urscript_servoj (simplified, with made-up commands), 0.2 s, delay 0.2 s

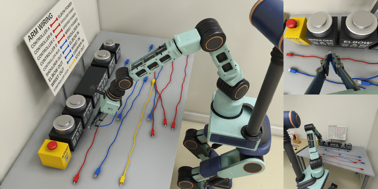R joints -45 26 -21 99 10 27 0, 589 281 83, 46 17 -87, 35 -94 0, 13. Torso joints 205. Base. Camera 188 1059 1055, 17 -71 -68, -97 -24 0
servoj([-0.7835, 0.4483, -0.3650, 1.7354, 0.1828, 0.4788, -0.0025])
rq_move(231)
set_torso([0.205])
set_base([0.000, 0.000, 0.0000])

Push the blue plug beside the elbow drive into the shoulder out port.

servoj([-1.0251, 0.6053, -0.6122, 1.6404, 0.1629, 0.5243, 0.3970])
rq_move(255)
set_torso([0.206])
